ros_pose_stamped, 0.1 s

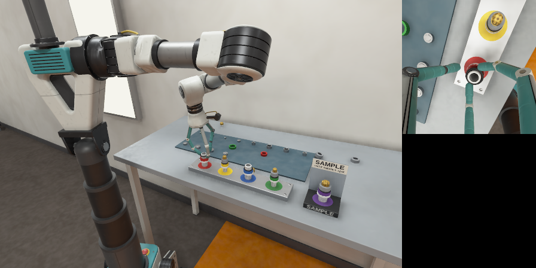R 180 -396 79, 14 -10 -99, -80 57 -17, 37, tips 0 -25 199, 22 12 199, -22 13 199. Base. Camera -648 -550 561, 89 18 -42, 16 -98 -8
pose: {position: {x: 0.1798, y: -0.3963, z: 0.0790}, orientation: {x: -0.457, y: 0.885, z: -0.077, w: 0.038}}
gripper: {position: 0.0371}
thumb: {thumb_x: 0.0000, thumb_y: -0.0246, thumb_z: 0.1991}
index: {index_x: 0.0217, index_y: 0.0123, index_z: 0.1994}
middle: {middle_x: -0.0215, middle_y: 0.0133, middle_z: 0.1994}
base: {forward: 0.0000, left: 0.0000, turn_left: 0.000}

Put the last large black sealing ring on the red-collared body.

pose: {position: {x: 0.1791, y: -0.3960, z: 0.0754}, orientation: {x: -0.457, y: 0.885, z: -0.077, w: 0.038}}
gripper: {position: 0.0329}
thumb: {thumb_x: 0.0000, thumb_y: -0.0248, thumb_z: 0.1991}
index: {index_x: 0.0180, index_y: 0.0125, index_z: 0.1989}
middle: {middle_x: -0.0178, middle_y: 0.0130, middle_z: 0.1985}
base: {forward: 0.0000, left: 0.0001, turn_left: 0.000}
